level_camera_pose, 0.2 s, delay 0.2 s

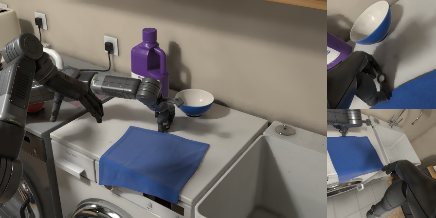R -228 532 913, 0 100 0, 99 0 17, 96, tips 15 -12 123, 21 106 124, 4 106 125, -13 107 122, -28 104 102. L 17 769 1237, 0 100 0, -44 0 -90, 13, tips 17 -26 107, 18 -64 108, 6 -44 74, -10 -40 66, -21 -39 60. Camera 1615, 0 49 87, 100 -1 0
R443633478500600500599500517096t500500500i500500500m500500500r500500500l500500500 L504692559500600500456500410013t500500500i500500500m500500500r500500500l500500500

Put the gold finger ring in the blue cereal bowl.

L504692559500600500455500410000t500496498i501505498m500500495r500500495l501499496
